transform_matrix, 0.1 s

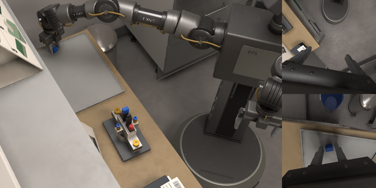R 78 -910 29, 0 0 -100, -92 40 0, 36. L 457 -21 342, 0 0 -100, 0 100 0, 110. Base. Camera 1225 -267 1502, -56 -11 -82, -25 97 5
right matrix: -0.397 -0.918 0.001 0.078 -0.918 0.397 0.004 -0.910 -0.004 0.001 -1.000 0.029; gripper: 0.036
left matrix: -1.000 0.000 0.000 0.457 0.000 1.000 0.002 -0.021 0.000 0.002 -1.000 0.342; gripper: 0.110
base: 0.000 0.000 0.000

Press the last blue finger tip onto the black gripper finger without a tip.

right matrix: -0.397 -0.918 0.000 0.078 -0.918 0.397 0.001 -0.909 -0.001 0.000 -1.000 0.028
left matrix: -1.000 0.000 0.000 0.457 0.000 1.000 0.000 -0.020 0.000 0.000 -1.000 0.342
